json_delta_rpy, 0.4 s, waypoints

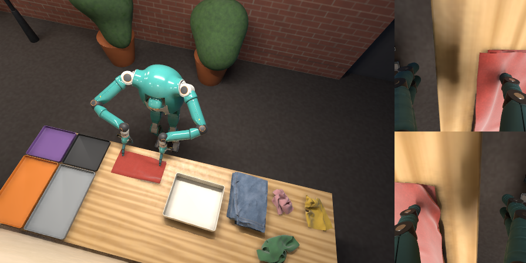R 489 -162 802, 31 0 -95, -95 1 -31, 126, tips 0 -75 146, 12 75 146, -12 74 146. L 498 154 802, 31 0 -95, 95 -1 31, 126, tips 0 75 146, 12 -74 146, -12 -74 146. Base. Camera 1114 493 2483, -48 -6 -87, -22 97 5

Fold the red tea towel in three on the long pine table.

{"right": {"position": {"x": -1.0, "y": 0.0, "z": -3.8}, "rotation": {"roll": 0.0, "pitch": 0.0, "yaw": 0.1}, "thumb": {"thumb_x": 0.0, "thumb_y": 0.2, "thumb_z": 0.3}, "index": {"index_x": 0.0, "index_y": -0.1, "index_z": 0.1}, "middle": {"middle_x": 0.0, "middle_y": -0.1, "middle_z": 0.1}}, "left": {"position": {"x": 0.7, "y": 1.5, "z": -3.8}, "rotation": {"roll": 0.0, "pitch": -0.1, "yaw": -0.1}, "thumb": {"thumb_x": 0.0, "thumb_y": -0.1, "thumb_z": 0.2}, "index": {"index_x": 0.0, "index_y": -0.1, "index_z": -0.1}, "middle": {"middle_x": 0.0, "middle_y": -0.1, "middle_z": -0.1}}, "base": {"forward": 0.2, "left": 0.0, "turn_left": 0.0}}
